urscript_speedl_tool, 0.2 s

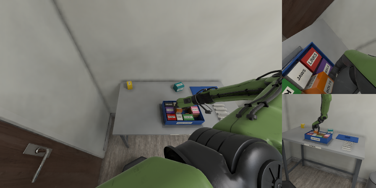R 277 648 375, 0 97 26, -100 0 2, 22, tips 15 21 125, 15 72 126, 6 44 66, -10 42 59. Base. Head -25 52. Camera 752, 0 79 61, 100 0 0

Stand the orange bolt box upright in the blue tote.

speedl(in_tool([0.008, -0.001, 0.021, 0.00, 0.00, 0.00]), a=5)
rq_move(234)
set_thumb([0.000, 0.000, 0.000])
set_index([0.000, 0.000, 0.000])
set_middle([0.000, 0.000, 0.000])
set_ring([0.000, 0.000, 0.000])
set_base([0.000, 0.000, 0.00])
set_head([0.00, 0.00])
